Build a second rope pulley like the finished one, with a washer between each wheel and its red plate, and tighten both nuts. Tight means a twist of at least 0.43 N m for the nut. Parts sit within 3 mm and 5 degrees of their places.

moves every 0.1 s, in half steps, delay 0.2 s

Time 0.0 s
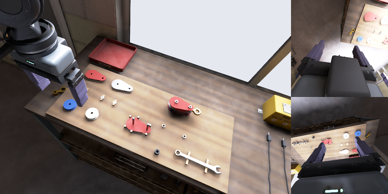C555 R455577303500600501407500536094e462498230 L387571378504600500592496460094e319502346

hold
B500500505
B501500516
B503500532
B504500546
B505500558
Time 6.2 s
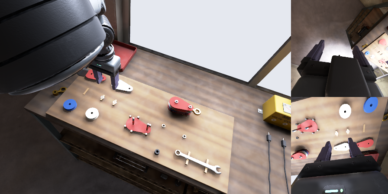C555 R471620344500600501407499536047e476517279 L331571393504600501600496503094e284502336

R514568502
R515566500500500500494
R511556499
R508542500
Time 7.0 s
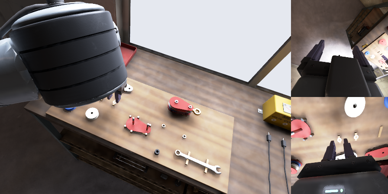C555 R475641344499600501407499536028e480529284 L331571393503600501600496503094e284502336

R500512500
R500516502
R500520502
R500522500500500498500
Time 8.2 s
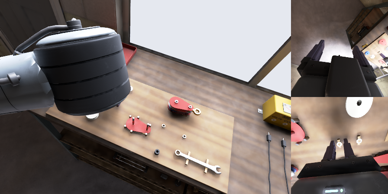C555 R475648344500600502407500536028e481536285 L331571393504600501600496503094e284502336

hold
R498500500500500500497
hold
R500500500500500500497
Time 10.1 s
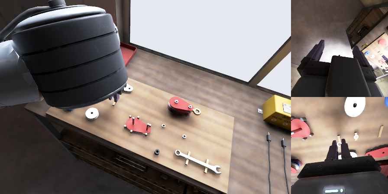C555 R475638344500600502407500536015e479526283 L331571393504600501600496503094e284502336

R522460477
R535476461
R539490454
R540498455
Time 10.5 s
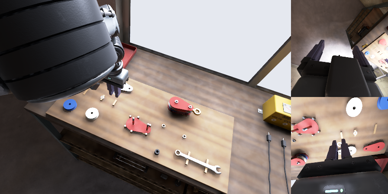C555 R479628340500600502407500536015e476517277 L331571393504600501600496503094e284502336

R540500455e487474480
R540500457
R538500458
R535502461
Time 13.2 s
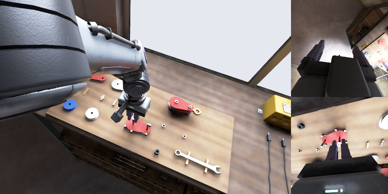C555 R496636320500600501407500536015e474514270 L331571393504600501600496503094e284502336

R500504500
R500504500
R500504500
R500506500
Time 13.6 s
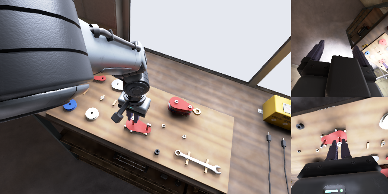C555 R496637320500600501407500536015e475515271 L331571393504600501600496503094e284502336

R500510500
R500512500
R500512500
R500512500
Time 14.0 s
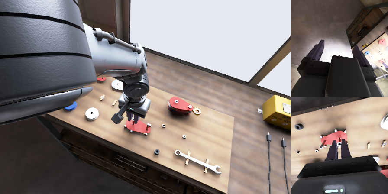C555 R496639320500600501407500536015e475516271 L331571393504600501600496503094e284502336

R500510500
R500510500
R500512500
R500512500
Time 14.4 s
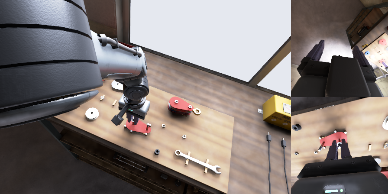C555 R496641320500600501407500536015e476518272 L331571393504600501600496503094e284502336

R500512500
R500510500
R500510500
R500512500
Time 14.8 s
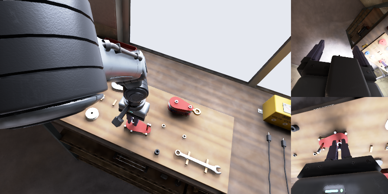C555 R496644320500600501407500536015e477520272 L331571393504600501600496503094e284502336

R500512500
R500510500
R500510500
R500508500
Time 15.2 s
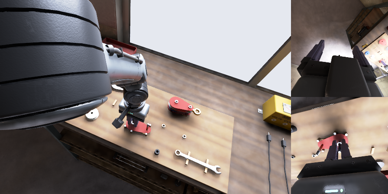C555 R496646320500600501407500536015e477521273 L331571393504600501600496503094e284502336

R502506500
hold
hold
R500500500
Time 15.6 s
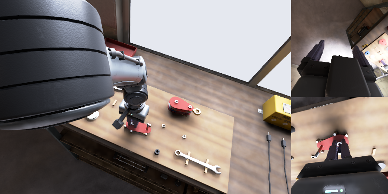C555 R496647320500600501407500536015e478522274 L331571393504600501600496503094e284502336

hold
hold
R500500500500500500511
hold
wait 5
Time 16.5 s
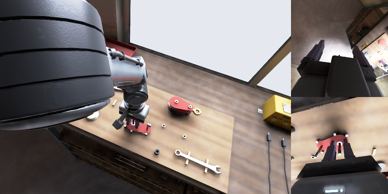C555 R496647320500600501407500536026e478522274 L331571393504600501600496503094e284502336

hold
R500484500
R500466500
R500454500
R498446500
R498438500
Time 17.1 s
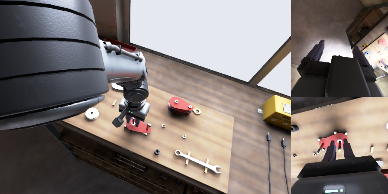C555 R496641320500600501407500536026e476518272 L331571393504600501600496503094e284502336

R493434502500498500507
R469446509500494500500e478460488
R441464514500492500515
R421484519500488500500
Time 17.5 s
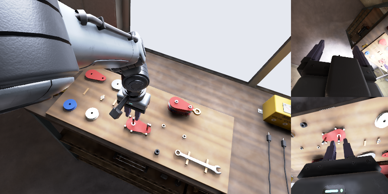C555 R493628320501600501406500534026e471509268 L331571393504600501600496503094e284502336

R412498523500486502518
R409506524500486502500
R407508524500486500509
R405506523500486500500
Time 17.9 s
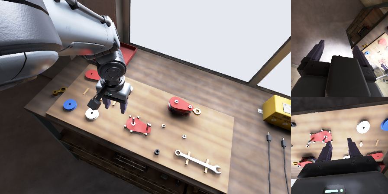C555 R475626326500600501403500525050e471509269 L331571393503600501600497503094e284502336

R407506524500486500507
R407506524500486502500e515530539
R408506522500486502500e516534543
R414506521500486500500
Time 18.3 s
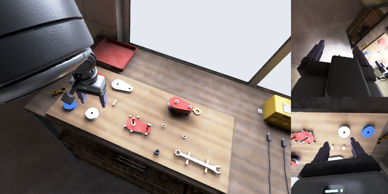C555 R455628331500600501401500514066e474514276 L331571393503600501600497503094e284502336

R418508522500488500500
R429510521500490500500
R438514515501490502500e507550547
R454526511
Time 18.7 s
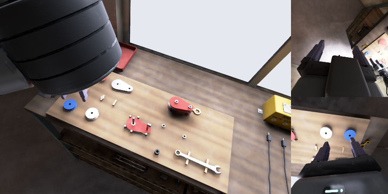C555 R439629336500600501400500506066e478523284 L331571393503600501600497503094e284502336

R469540507500496500500
R484544504
R493542502
R498528500
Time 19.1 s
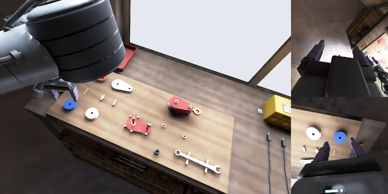C555 R430637338500600501400500501066e478531297 L331571393503600501600497503094e284502336

R500512500
hold
hold
hold
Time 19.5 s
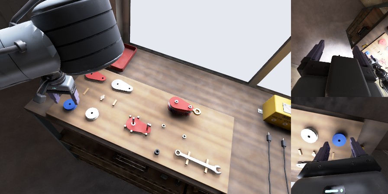C555 R430641338500600501400500501066e477532299 L331571393503600501600497503094e284502336

R500502500
R500506500500500500497
R500508500
R500510500
R500512500
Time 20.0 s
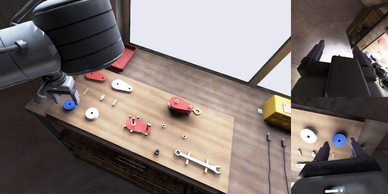C555 R430642338500600501400500501063e477532299 L331571393504600501600496503094e284502336

R502512500
R502510500
R500510500500500500497
R500512500
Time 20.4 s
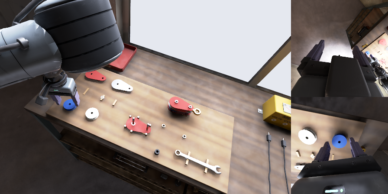C555 R430644338500600501400500501063e477533300 L331571393503600501600496503094e284502336

R500512500
R500510500
R500510500
R502512500
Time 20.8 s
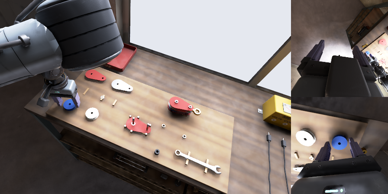C555 R430647338500600501400500501060e476534302 L331571393503600501600496503094e284502336

R502512500500502500497
R500510500500502500497
R500506502
R500502500500500500497
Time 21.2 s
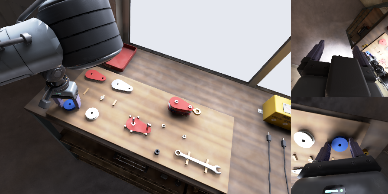C555 R430649338500600501400500502060e476534303 L331571393503600501600496503094e284502336

hold
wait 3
R500500500500500502496
hold
R500500500500500500496
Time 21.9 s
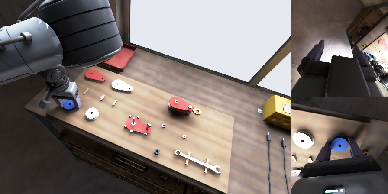C555 R430649338500600501400500502053e476535303 L331571393504600501600496503094e284502336

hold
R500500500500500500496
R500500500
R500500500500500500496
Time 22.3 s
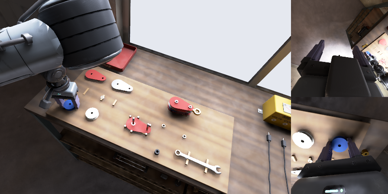C555 R430649338499600501400499502049e476535303 L331571393504600501600496503094e284502336

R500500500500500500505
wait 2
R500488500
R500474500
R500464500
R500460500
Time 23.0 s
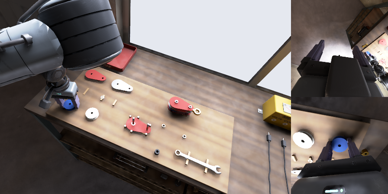C555 R430648338499600501400499502048e477534301 L331571393504600501600496503094e284502336

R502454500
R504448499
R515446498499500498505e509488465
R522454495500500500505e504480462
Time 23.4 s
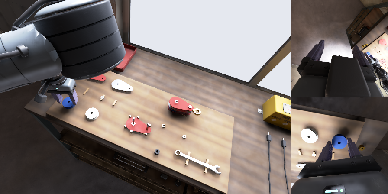C555 R430638338499600502400499502044e478533295 L331571393504600501600496503094e284502336

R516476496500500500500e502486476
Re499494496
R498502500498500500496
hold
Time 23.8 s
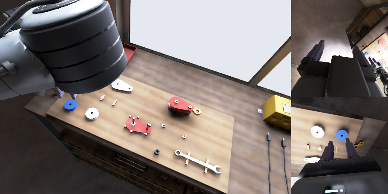C555 R434630337499600501400499502039e479530290 L331571393504600501600496503094e284502336

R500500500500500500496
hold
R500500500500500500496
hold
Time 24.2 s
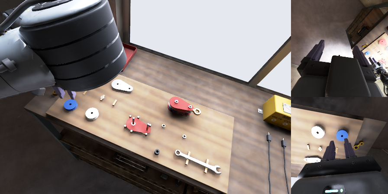C555 R433631337499600501400499502031e479530290 L331571393504600501600496503094e284502336

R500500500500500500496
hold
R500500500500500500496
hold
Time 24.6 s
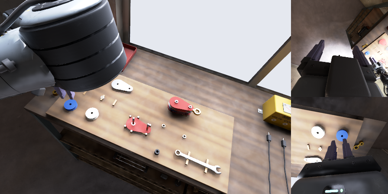C555 R433631337500600501400499502023e479530290 L331571393504600501600496503094e284502336

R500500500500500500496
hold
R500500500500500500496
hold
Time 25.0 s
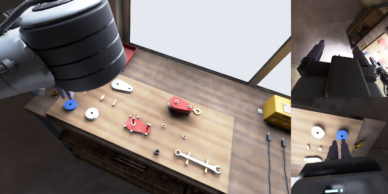C555 R433631337500600501400499502015e479530290 L331571393504600501600496503094e284502336

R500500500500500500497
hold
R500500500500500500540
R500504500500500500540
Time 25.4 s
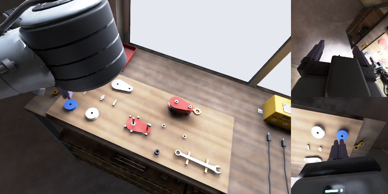C555 R433631337500600501400499502005e479530290 L331571393504600501600496503094e284502336

R498512500500500500540
R496518501500500500540
R496522501500500500540
R496524501500500500532
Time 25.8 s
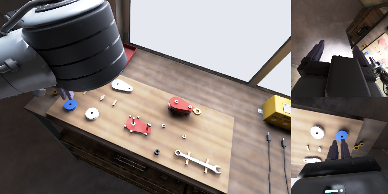C555 R433632337499600501400499502021e479530291 L331571393504600501600496503094e284502336

R496526501
R495526503
R495526503
R493524502
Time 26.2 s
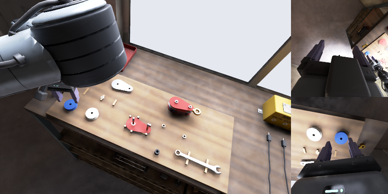C555 R432638338500600500400500502060e478533295 L331571393503600501600497503094e284502336

R494522500
R496518501502500500500
R498514501
R498508500
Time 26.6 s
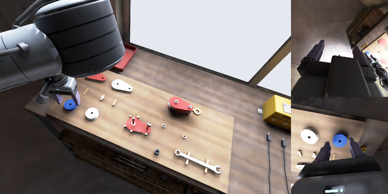C555 R431643338500600501400500502060e478534299 L331571393503600501600497503094e284502336

hold
hold
hold
R500504500
R500508500
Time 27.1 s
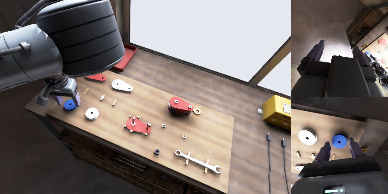C555 R431644338499600501400499502060e477534299 L331571393504600501600496503094e284502336

R500510500
R500510500
R500512500
R500512500
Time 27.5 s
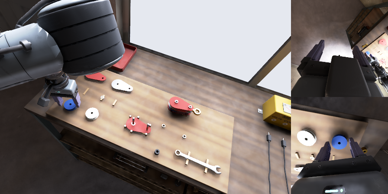C555 R431646338499600501400499502060e477534301 L331571393503600501600496503094e284502336

R500512500
R500510500
R500510500
R500508500
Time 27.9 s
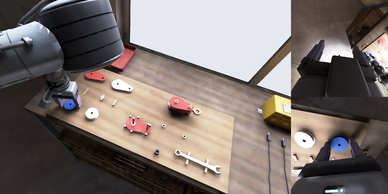C555 R431649338499600501400499502060e477535302 L331571393503600501600496503094e284502336

hold
R500500500
hold
hold
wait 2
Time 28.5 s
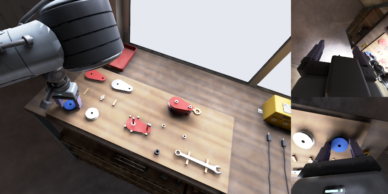C555 R431650338499600501400499502060e477535303 L331571393504600501600496503094e284502336

hold
R500500500500500500492
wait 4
R500500500500500500492
hold
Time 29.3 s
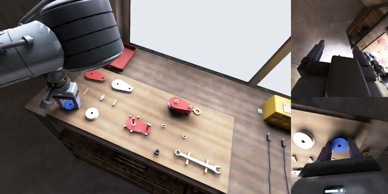C555 R431650338499600501400499502052e477535302 L331571393504600501600496503094e284502336

R500500500500500500492
hold
R500500500500500500492
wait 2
R500496500
R500492500
R500488500
R500486500
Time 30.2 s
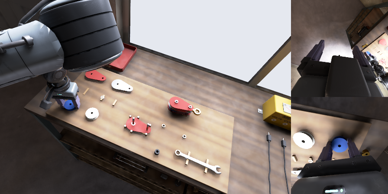C555 R431649338499600501400499502048e477535302 L331571393504600501600496503094e284502336

R500486500
R502486500
R502488500
R500492500
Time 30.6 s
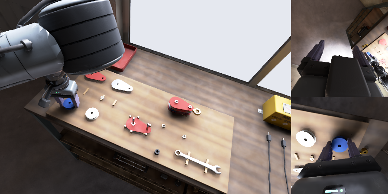C555 R431646338499600501400499502048e477534300 L331571393504600501600496503094e284502336

hold
R500498500
hold
hold
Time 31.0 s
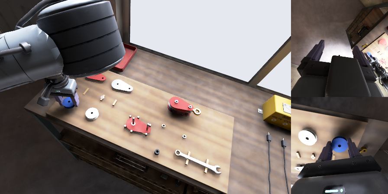C555 R431645338499600501400499502048e478534299 L331571393504600501600496503094e284502336

hold
R504494499
R507486498
R509482496
R511480497
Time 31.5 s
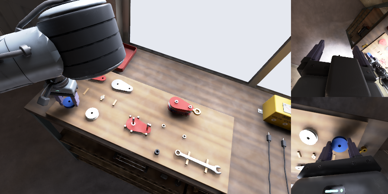C555 R432643338499600501400499502048e478535297 L331571393504600501600496503094e284502336

R516478494
R518476492
R525478492500504500500
R531480491500506500500
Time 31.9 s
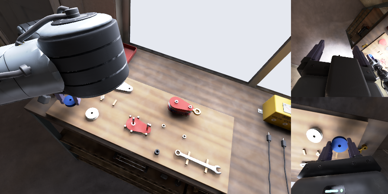C555 R435638337499600502400499502048e480536290 L331571393504600501600496503094e284502336

R535484492500506500500
R539488491498508500500
R542492490500508500500
R544492491500508500500
